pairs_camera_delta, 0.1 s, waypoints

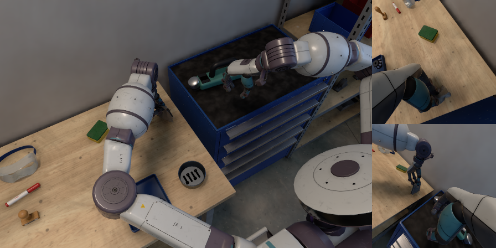R 192 -127 1037, 4 57 82, -75 -52 40, 41, tips 21 28 153, 30 88 154, 6 89 154. L -117 -79 1202, 52 14 84, 61 -75 -25, 0, tips 21 -46 154, 31 -63 155, 6 -61 153. Camera 1032, -3 -57 -82

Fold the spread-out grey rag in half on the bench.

R: position x=+0 y=+0 z=+0 grip=+1 thumb thumb_x=+0 thumb_y=-1 thumb_z=+0 index index_x=+0 index_y=+1 index_z=+0 middle middle_x=+0 middle_y=+0 middle_z=+1 | L: position x=+0 y=+0 z=+0 rotation rx=-0.6 ry=-0.4 rz=+0.4 thumb thumb_x=+5 thumb_y=-37 thumb_z=-17 index index_x=-3 index_y=+24 index_z=-11 middle middle_x=+1 middle_y=+8 middle_z=-4
